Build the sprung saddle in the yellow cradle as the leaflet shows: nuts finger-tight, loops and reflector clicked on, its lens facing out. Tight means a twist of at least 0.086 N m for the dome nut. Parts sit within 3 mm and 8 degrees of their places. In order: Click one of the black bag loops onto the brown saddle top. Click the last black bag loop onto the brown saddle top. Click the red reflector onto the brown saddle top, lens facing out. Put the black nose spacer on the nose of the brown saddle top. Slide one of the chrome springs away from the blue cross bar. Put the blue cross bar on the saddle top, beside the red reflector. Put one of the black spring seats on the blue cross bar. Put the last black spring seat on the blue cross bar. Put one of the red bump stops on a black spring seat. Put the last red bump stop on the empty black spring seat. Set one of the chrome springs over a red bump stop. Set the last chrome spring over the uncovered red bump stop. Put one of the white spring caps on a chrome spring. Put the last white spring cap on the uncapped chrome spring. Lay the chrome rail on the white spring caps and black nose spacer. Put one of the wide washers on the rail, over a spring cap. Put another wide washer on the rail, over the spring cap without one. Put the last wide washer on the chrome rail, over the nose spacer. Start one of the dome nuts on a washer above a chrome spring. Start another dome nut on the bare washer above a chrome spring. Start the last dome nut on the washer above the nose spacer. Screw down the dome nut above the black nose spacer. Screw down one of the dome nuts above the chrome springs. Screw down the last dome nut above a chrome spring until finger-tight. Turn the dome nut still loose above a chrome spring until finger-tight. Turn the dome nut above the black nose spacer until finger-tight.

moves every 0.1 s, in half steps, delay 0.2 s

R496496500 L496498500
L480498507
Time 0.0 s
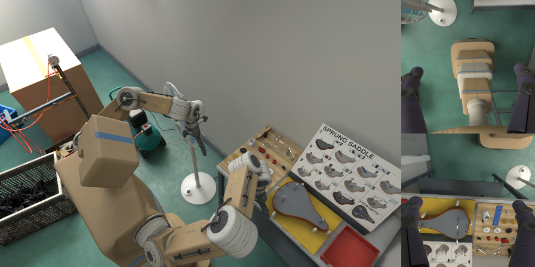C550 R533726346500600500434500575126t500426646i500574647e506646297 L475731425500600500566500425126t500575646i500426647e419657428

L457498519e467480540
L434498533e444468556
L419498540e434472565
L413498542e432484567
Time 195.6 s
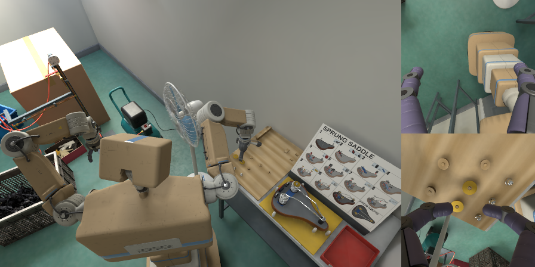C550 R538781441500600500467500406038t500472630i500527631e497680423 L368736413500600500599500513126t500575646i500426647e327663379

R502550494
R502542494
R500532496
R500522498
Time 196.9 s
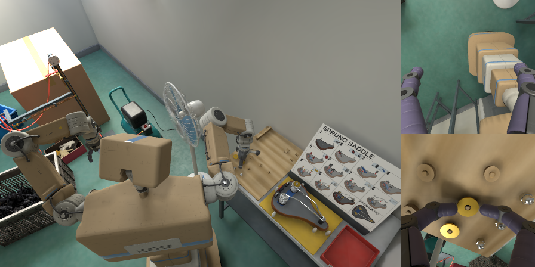C550 R538799440500600500467500406026t500479630i500522631e499693426 L368737413500600500599500513126t500575646i500426647e327663379

Rt500496500i500499500
Rt500499498i500497498
Rt500501498i500496497
R500496498t500505498i500493497
R500494498
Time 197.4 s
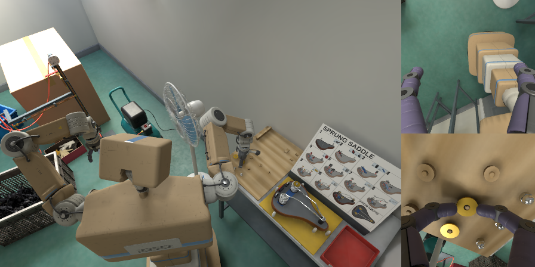C550 R538799440500600500467500406023t500478629i500518630e499693426 L368737413500600500599500513126t500575646i500426647e327663379

R500492498t500505499i500493498
R500492498t500505498i500492496
R500490498t500506498i500490496
R500486498t500507497
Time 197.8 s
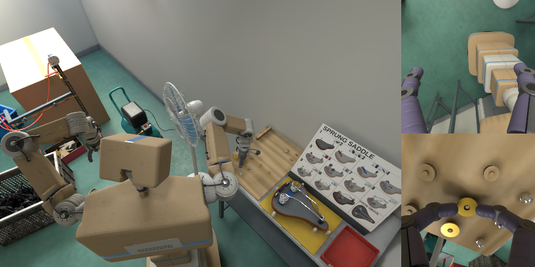C550 R538798440500600500467500406022t500479630i500517630e499692426 L368737413500600500599500513126t500575646i500426647e327663379

R500488498
R500492498
hold
hold
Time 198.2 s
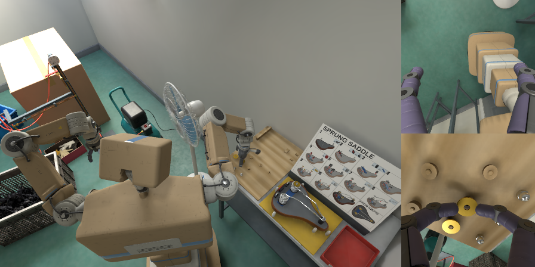C550 R538796440500600500467500406021t500479630i500517631e499691426 L368736413500600500599500513126t500575646i500426647e327663379

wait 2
R502478494
R507456485500502500500
R520446465500508500500
R536446441500514500500
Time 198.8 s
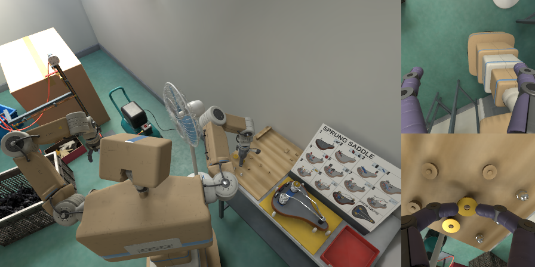C550 R538795440500600500467500406021t500479630i500517631e498690426 L368737413500600500599500513126t500575646i500426647e327663379

R550448416500518500500e537456489
R559452402500520500500
R563454395498524500500
R563454397498524500500
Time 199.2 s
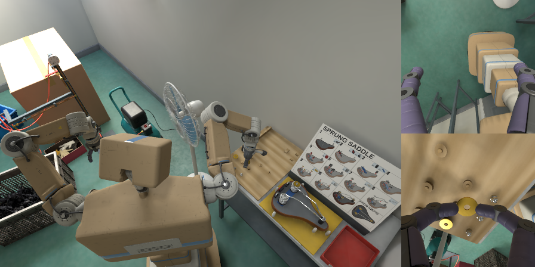C550 R545784428500600501458501409021t500479630i500517631e502681423 L368737413500600500599500513126t500575646i500426647e327663379

R565454393498524500500
R563454393498522500500
R563454395498522500500
R563454395498524500500
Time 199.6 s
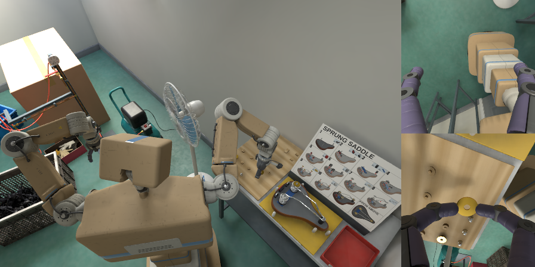C550 R557775409500600501445501416021t500479630i500517631e517673420 L368736413500600500599500513126t500575646i500426647e327663379

R559456400498522500500e575470451
R552464410500520500500
R541488429500516500500
R530514448498512500500
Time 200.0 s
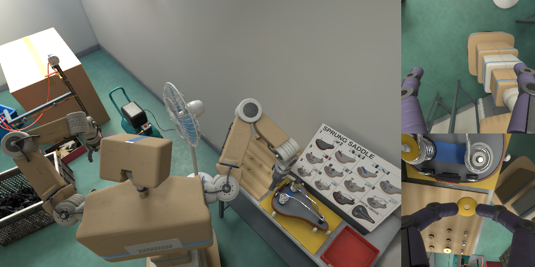C550 R572765385500600500430500428021t500479630i500517631e534666411 L369736413500600500599500513126t500575646i500426647e327663379

R516524473
R503522490
R498512496
R498502498500500498500
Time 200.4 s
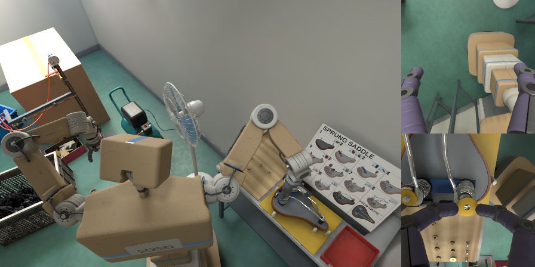C550 R579766374499600500424500435021t500479630i500517631e545667404 L369736413500600500599500513126t500575646i500426647e327663379

hold
hold
hold
hold
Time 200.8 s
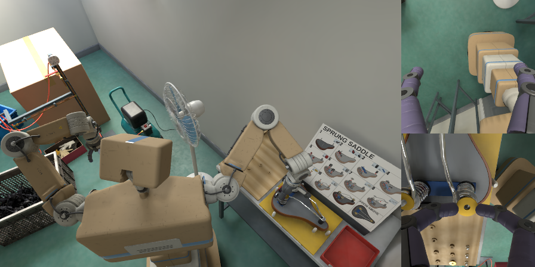C550 R579768373500600500424500435021t500479630i500517631e546668405 L369736413500600500599500513126t500575646i500426647e327663379

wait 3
R496498500
R496498502
hold
R498496502
R498500500
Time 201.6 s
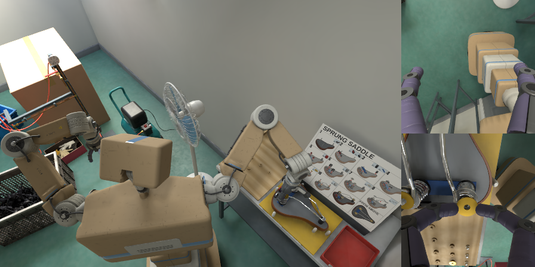C550 R579768374500600500424500435021t500479630i500517631e546669405 L369736413500600500599500513126t500575646i500426647e327663379

R498504498
R500506498
R500506498
R498508498
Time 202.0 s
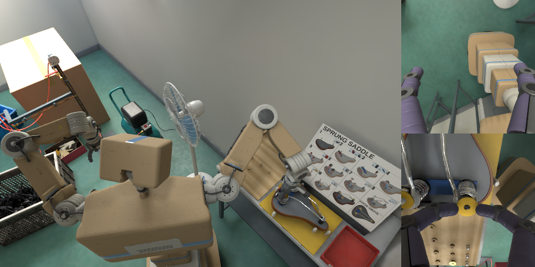C550 R579769374500600500424500435021t500479630i500517631e546669405 L368736413500600500599500513126t500575646i500426647e327663379

R498508496
R498504496
hold
hold
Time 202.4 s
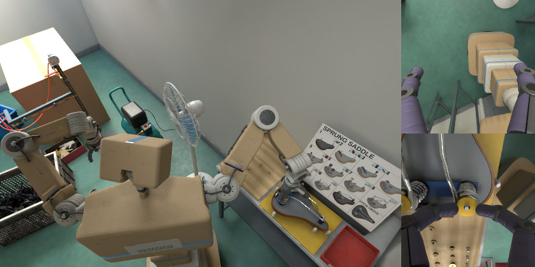C550 R579771374500600500424500435021t500479630i500517631e547670405 L369736413500600500599500513126t500575646i500426647e327663379

Rt500505497i500492496
Rt500502499i500497499
Rt500499500i500501500
Rt500497500i500504500
Rt500494501i500506500
Rt500495500i500507500
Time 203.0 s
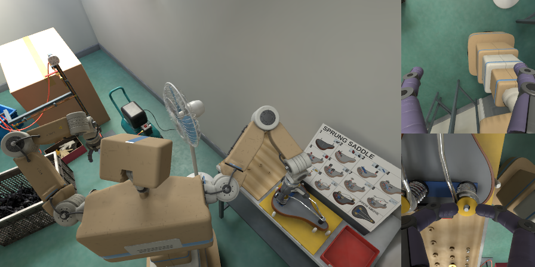C550 R579772374500600500424500435022t500479630i500517631e547671405 L369736413500600500599500513126t500575646i500426647e327663379

Rt500498500
hold
hold
hold
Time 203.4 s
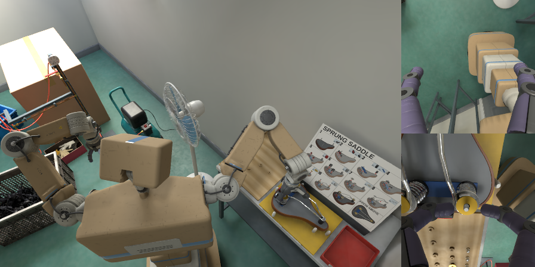C550 R579772374500600500424500435034t500474630i500525631e547671405 L369736413500600500599500513126t500575646i500426647e327663379

R498494498
R498478500
R492464507t500498500i500502500
R478466528500494500500
R461478551500488500500
R445498578500484500500
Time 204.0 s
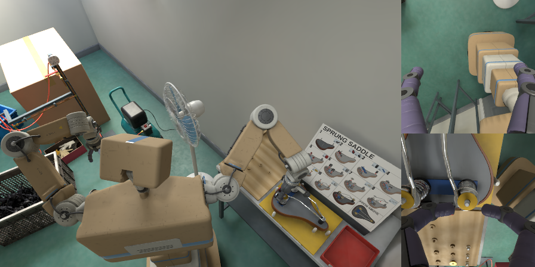C550 R578768375500600500424500435035t500474630i500525631e545668406 L369736413500600500599500513126t500575646i500426647e327663379

R435516597500480500500
R431526603500478500500e405516543
R431526603502478502500
R429524603502480502500
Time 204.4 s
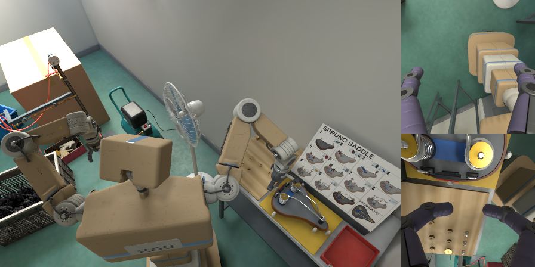C550 R568768391501600499432500427038t500472630i500527631e528668414 L368736413500600500599500513126t500575646i500426647e327663379

R427526603502480500500
R427526605502478500500
R429526605502478500500
R433524601502480502500
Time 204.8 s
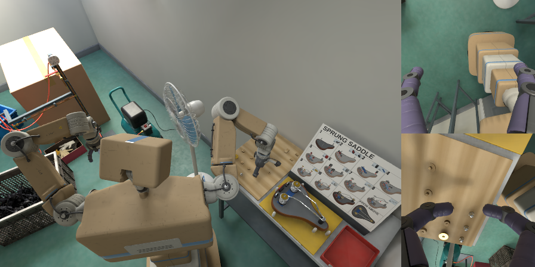C550 R553774413500600499444500417038t500472630i500527631e509673420 L368736413500600500599500513126t500575646i500426647e327663379

R433526601502480502500e456522503
R438526593502480500500
R447526580502484500500
R464534557502488500500
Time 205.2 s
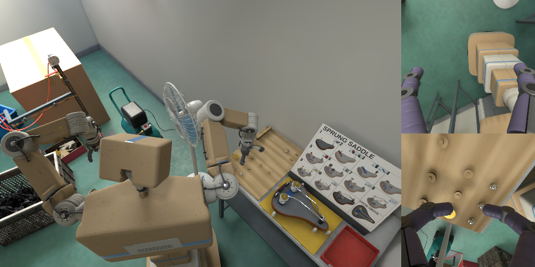C550 R538780436500600499458499409038t500472630i500527631e496679422 L368737413500600500599500513126t500575646i500426647e327663379

R480540533
R493536515504496502500
R500524502
R502512498502500500500
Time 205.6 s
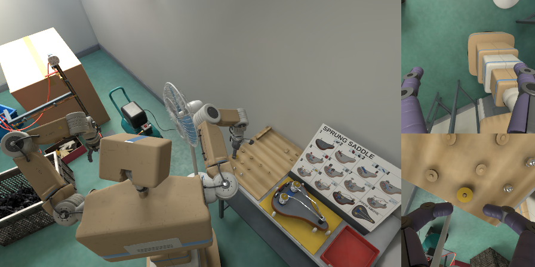C550 R530788449500600499466499406038t500472630i500527631e493686424 L368737413500600500599500513126t500575646i500426647e327663379

hold
hold
hold
hold
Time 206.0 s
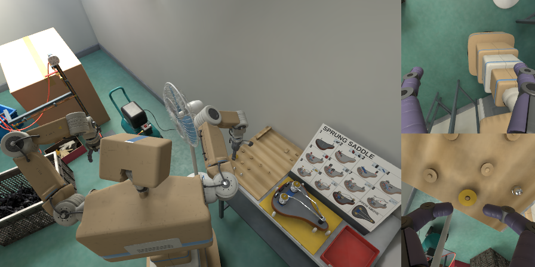C550 R530792450500600500467500406038t500472630i500527631e493688425 L368736413500600500599500513126t500575646i500426647e327663379

hold
R502496496
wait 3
R500514500
R500530500
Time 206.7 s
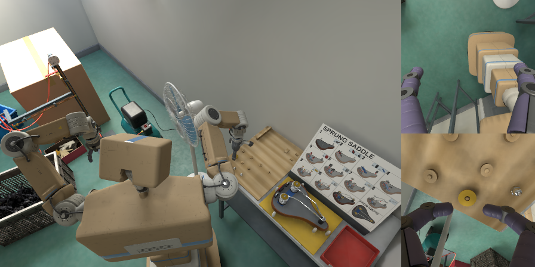C550 R530792450500600500467500406038t500472630i500527631e493688424 L368737413500600500599500513126t500575646i500426647e327663379

R502532500
R502524498
R500512498
hold
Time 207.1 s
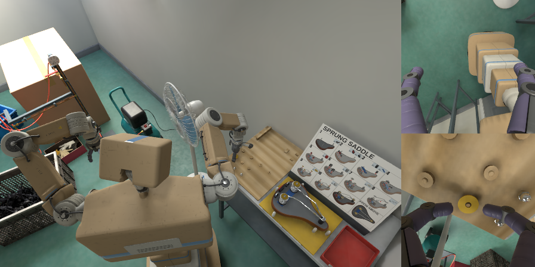C550 R530797450500600500467500406038t500472630i500527631e494692425 L368737413500600500599500513126t500575646i500426647e327663379

hold
Rt500507500i500494500
hold
hold
Ri500494500
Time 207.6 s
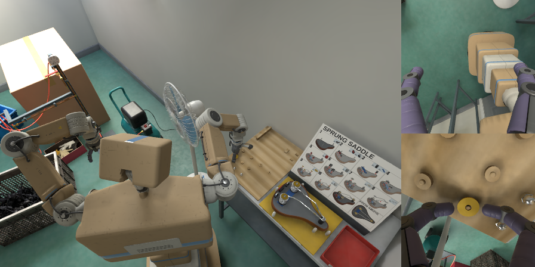C550 R530799450500600500467500406032t500476631i500524631e495694426 L368736413500600500599500513126t500575646i500426647e327663379

Ri500494500
Rt500502500i500494500
Rt500499499i500498499
Rt500501498i500495497
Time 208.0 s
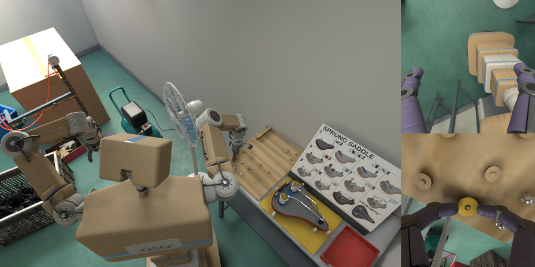C550 R530799450500600500467500406023t500479631i500519631e495694426 L368737413500600500599500513126t500575646i500426647e327663379

Rt500502498
Rt500504498i500494497
R502494498t500504499
R502492498
R500490498t500503499
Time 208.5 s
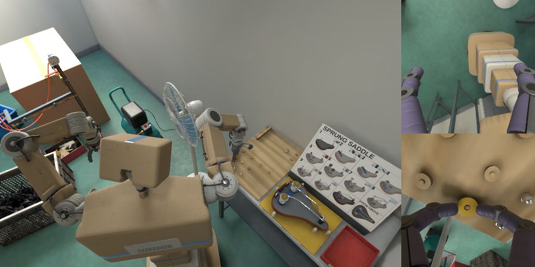C550 R530799450500600500467500406022t500479630i500518631e495694426 L368737413500600500599500513126t500575646i500426647e327663379

R500488498
R500486498
hold
R500494498
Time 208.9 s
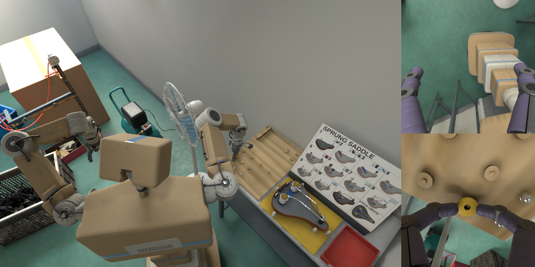C550 R530797450500600500467500406022t500479630i500518631e494692426 L368737413500600500599500513126t500575646i500426647e327663379

hold
hold
R500478498
R500456496
R502440494
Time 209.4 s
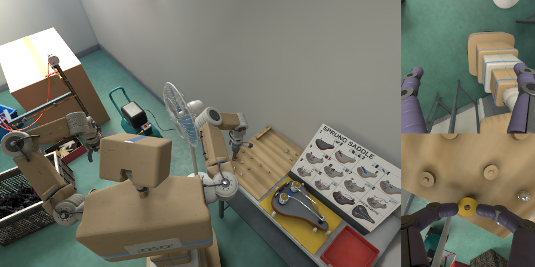C550 R530796450500600500467500406022t500479630i500518631e494692425 L368737413500600500599500513126t500575646i500426647e327663379

R507434489
R524440470498504500500e513456489
R542450447498508500500
R563462425500512500500
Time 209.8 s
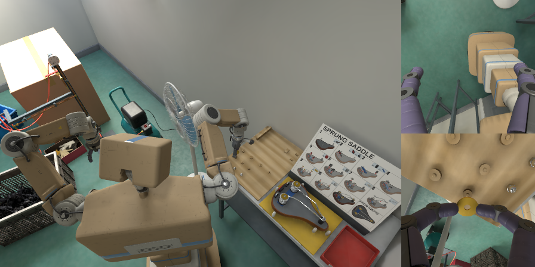C550 R531785449500600501467501406022t500479630i500518631e493684423 L368737413500600500599500513126t500575646i500426647e327663379

R576472411500512500500
R582478404498514500500
R582478404498514500500
R582476404500514500500
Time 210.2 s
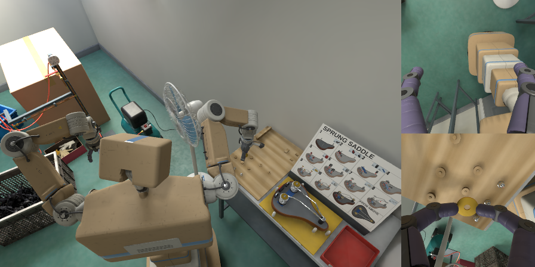C550 R543777435500600501460501408022t500479630i500518631e499677422 L368737413500600500599500513126t500575646i500426647e327663379

R580476404500514500500
R581476402498514500500e589480480
R582478404498514500500e590484474
R581476402498514500500
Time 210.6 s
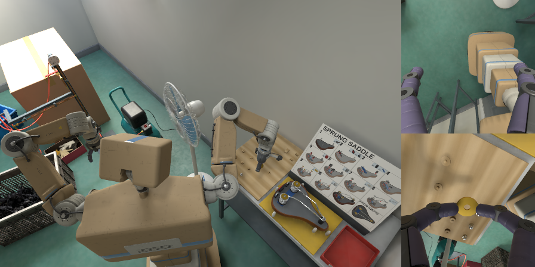C550 R560773415500600501451501413022t500479630i500518631e515674420 L368736413500600500599500513126t500575646i500426647e327663379

R582476404498514498500
R580476404500514498500
R580476404500514498500
R578476404500514500500
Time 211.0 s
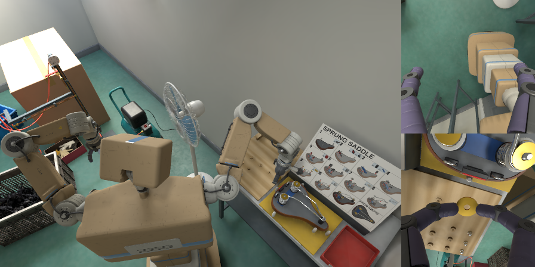C550 R577768395500600500442500418022t500479630i500518631e534671413 L369736413500600500599500513126t500575646i500426647e327663379

R579476402498514500500
R580476404498514498500
R578476406500514498500
R576476409500514498500
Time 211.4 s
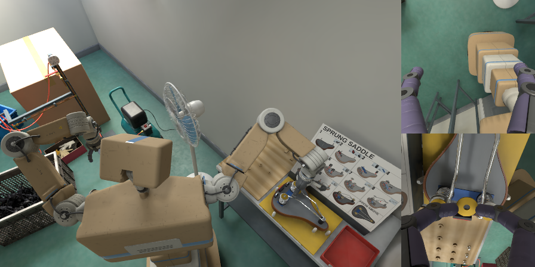C550 R595764374499600500434500425021t500479630i500517631e553670400 L369736413500600500599500513126t500575646i500426647e327663379

R570482415500512498500
R555502430500510498500
R539524449500508498500
R522542472
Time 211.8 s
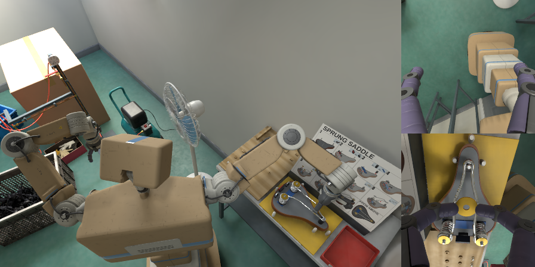C550 R611760355499600500427499432021t500479630i500517630e567672381 L369736413500600500599500513126t500575646i500426647e327663379

R509552489
R500542498
R498526498
hold
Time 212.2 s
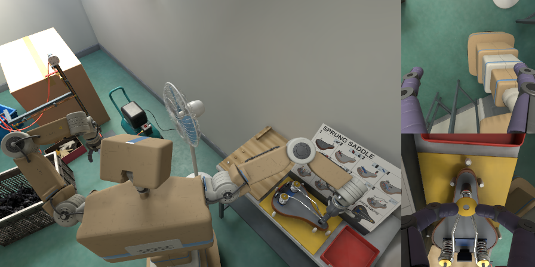C550 R617768348499600500424499434021t500479630i500517630e573679374 L369736413500600500599500513126t500575646i500426647e327663379

hold
hold
R498498498
hold
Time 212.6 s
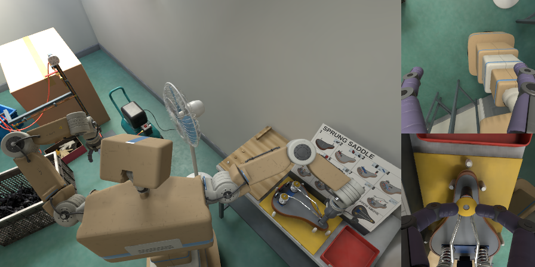C550 R617772348500600500424500434021t500479630i500517630e573680374 L368736413500600500599500513126t500575646i500426647e327663379

R498498498
R498498498
R498502498
R498506498
R498506498
R498506498
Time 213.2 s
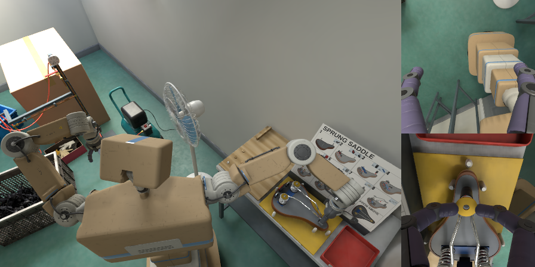C550 R617773348500600500424500434021t500479630i500517630e573681374 L369736413500600500599500513126t500575646i500426647e327663379

R498506498
R498508498
hold
hold
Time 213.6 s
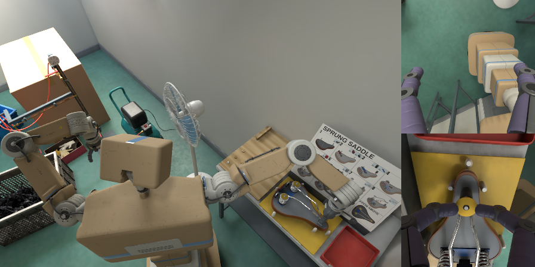C550 R616775349500600500424500434021t500479630i500517630e574682374 L368737413500600500599500513126t500575646i500426647e327663379

hold
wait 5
R500496498t500502499i500498499
R502496500t500499500i500499500
Rt500498500i500502500
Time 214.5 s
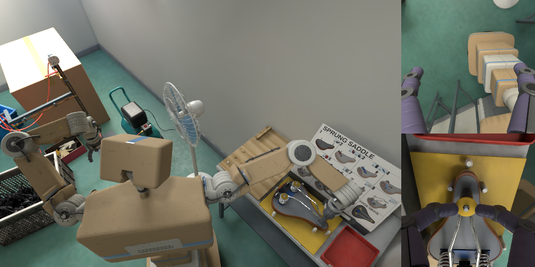C550 R617776349500600500424500434021t500479630i500517630e574682374 L369736413500600500599500513126t500575646i500426647e327663379

R500494500t500495501i500504500
R498478500t500495500i500508500
R498456498t500497500
R496438498
